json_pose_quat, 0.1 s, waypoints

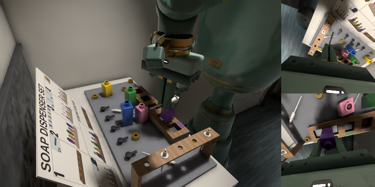R 335 -5 143, 0 -1 -100, 0 -100 1, 42. L 489 141 282, 0 1 -100, 34 -94 -1, 3. Base. Camera 687 368 493, -42 -73 -54, -88 48 4
{"right": {"position": [0.335, -0.005, 0.143], "rotation": [0.004, 1.000, 0.000, -0.001], "gripper": 0.042}, "left": {"position": [0.489, 0.141, 0.282], "rotation": [0.003, -0.985, -0.174, 0.000], "gripper": 0.003}, "base": [0.000, 0.000, 0.000]}

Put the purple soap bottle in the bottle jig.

{"right": {"position": [0.333, 0.013, 0.143], "rotation": [-0.001, 0.999, -0.036, 0.002], "gripper": 0.032}, "left": {"position": [0.489, 0.140, 0.282], "gripper": 0.000}, "base": [0.000, 0.000, -0.001]}
